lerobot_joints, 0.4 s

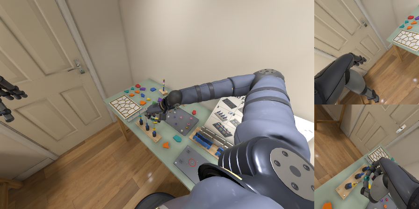R joints 101 69 -120 126 61 -39 35, 457 -219 175, 0 0 -100, 82 57 0, 4, tips 18 33 106, 18 60 108, 7 44 65, -10 42 58, -21 41 53. L joints 77 36 -35 106 55 -115 42, 549 217 439, 0 0 -100, -100 0 0, 96, tips 15 12 123, 21 -106 124, 4 -106 125, -13 -107 122, -28 -104 102. Torso joints 749. Base. Head -31 44. Camera 121 -42 665, 62 -37 -69, -51 -86 0
{"right_j1.pos": 101.4, "right_j2.pos": 69.2, "right_j3.pos": -119.5, "right_j4.pos": 126.0, "right_j5.pos": 61.1, "right_j6.pos": -39.4, "right_j7.pos": 34.8, "right_grip.pos": 5, "right_thumb_x.pos": 17.8, "right_thumb_y.pos": 32.6, "right_thumb_z.pos": 106.2, "right_index_x.pos": 18.2, "right_index_y.pos": 59.7, "right_index_z.pos": 108.1, "right_middle_x.pos": 6.7, "right_middle_y.pos": 44.3, "right_middle_z.pos": 65.0, "right_ring_x.pos": -10.1, "right_ring_y.pos": 41.7, "right_ring_z.pos": 57.9, "right_little_x.pos": -21.4, "right_little_y.pos": 40.9, "right_little_z.pos": 52.5, "left_j1.pos": 77.0, "left_j2.pos": 36.4, "left_j3.pos": -35.2, "left_j4.pos": 106.0, "left_j5.pos": 55.0, "left_j6.pos": -115.0, "left_j7.pos": 42.3, "left_grip.pos": 100, "left_thumb_x.pos": 15.1, "left_thumb_y.pos": 12.0, "left_thumb_z.pos": 123.1, "left_index_x.pos": 21.1, "left_index_y.pos": -105.7, "left_index_z.pos": 124.2, "left_middle_x.pos": 4.0, "left_middle_y.pos": -106.2, "left_middle_z.pos": 125.3, "left_ring_x.pos": -12.6, "left_ring_y.pos": -106.9, "left_ring_z.pos": 121.5, "left_little_x.pos": -28.1, "left_little_y.pos": -104.4, "left_little_z.pos": 102.2, "t1.pos": 749.0, "forward.pos": 0.0, "left.pos": 0.0, "turn_left.pos": 0.0, "pan.pos": -30.8, "tilt.pos": 43.5}

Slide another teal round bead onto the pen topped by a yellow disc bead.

{"right_j1.pos": 99.1, "right_j2.pos": 67.9, "right_j3.pos": -122.5, "right_j4.pos": 124.5, "right_j5.pos": 55.3, "right_j6.pos": -36.0, "right_j7.pos": 38.3, "right_grip.pos": 0, "right_thumb_x.pos": 17.7, "right_thumb_y.pos": 34.9, "right_thumb_z.pos": 104.8, "right_index_x.pos": 19.1, "right_index_y.pos": 54.8, "right_index_z.pos": 105.8, "right_middle_x.pos": 6.7, "right_middle_y.pos": 43.8, "right_middle_z.pos": 65.4, "right_ring_x.pos": -10.5, "right_ring_y.pos": 41.2, "right_ring_z.pos": 58.4, "right_little_x.pos": -20.7, "right_little_y.pos": 40.8, "right_little_z.pos": 52.7, "left_j1.pos": 77.2, "left_j2.pos": 36.4, "left_j3.pos": -35.2, "left_j4.pos": 105.9, "left_j5.pos": 55.1, "left_j6.pos": -115.1, "left_j7.pos": 42.3, "left_grip.pos": 100, "left_thumb_x.pos": 15.1, "left_thumb_y.pos": 12.0, "left_thumb_z.pos": 123.1, "left_index_x.pos": 21.1, "left_index_y.pos": -105.7, "left_index_z.pos": 124.2, "left_middle_x.pos": 4.0, "left_middle_y.pos": -106.2, "left_middle_z.pos": 125.3, "left_ring_x.pos": -12.6, "left_ring_y.pos": -106.9, "left_ring_z.pos": 121.5, "left_little_x.pos": -28.1, "left_little_y.pos": -104.4, "left_little_z.pos": 102.2, "t1.pos": 747.9, "forward.pos": 0.0, "left.pos": 0.0, "turn_left.pos": 0.0, "pan.pos": -30.7, "tilt.pos": 43.6}
